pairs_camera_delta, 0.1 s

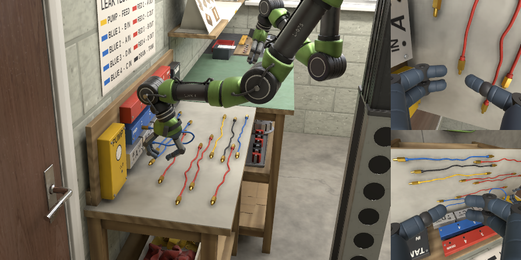R 223 -271 1827, -33 94 7, -2 6 -100, 24, tips 0 -21 130, 12 20 131, -12 20 131. L -111 93 1475, -20 88 42, 97 25 -5, 24, tips 0 21 130, 12 -20 130, -12 -20 131. Base. Camera 1614, 2 -92 -40

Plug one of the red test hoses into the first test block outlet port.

R: position x=+0 y=+2 z=+1 grip=+1 thumb thumb_x=+0 thumb_y=+0 thumb_z=+0 index index_x=+0 index_y=+0 index_z=+0 middle middle_x=+0 middle_y=+0 middle_z=-1 | L: position x=-1 y=+2 z=+0 grip=+1 thumb thumb_x=+0 thumb_y=+0 thumb_z=+0 index index_x=+0 index_y=+0 index_z=+0 middle middle_x=+0 middle_y=+0 middle_z=+0 | base forward=+0 left=+0 turn_left=+0.0
